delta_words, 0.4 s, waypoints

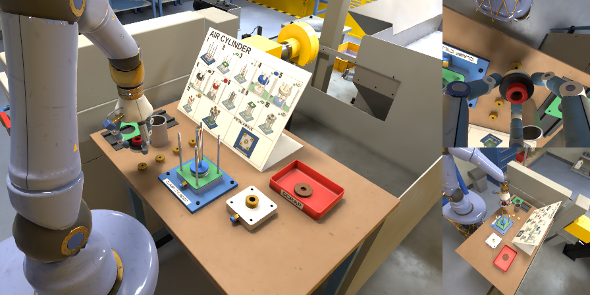R -204 551 682, 0 100 0, -56 0 83, 44, tips 0 -32 147, 29 16 147, -22 13 148. Base. Camera 646, 2 64 77, 100 -3 0

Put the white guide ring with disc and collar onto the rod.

R right 16 up 102 near 3 cw 11 close 15t500504499i495496499m504498499
